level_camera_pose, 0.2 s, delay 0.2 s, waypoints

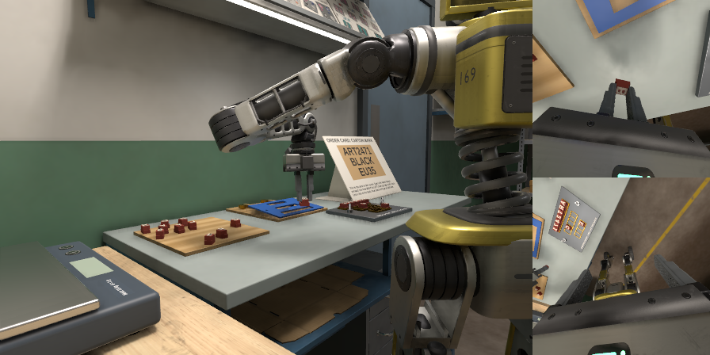R 556 -147 986, 0 100 0, 100 0 -4, 110. L 106 144 934, 1 99 -10, 99 1 16, 19. Base. Camera 227, 0 9 100, 100 2 0
R639463496500600500600500496110 L526536483501599490599501516019 B500500500

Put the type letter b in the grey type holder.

L549536501495599489598502479010
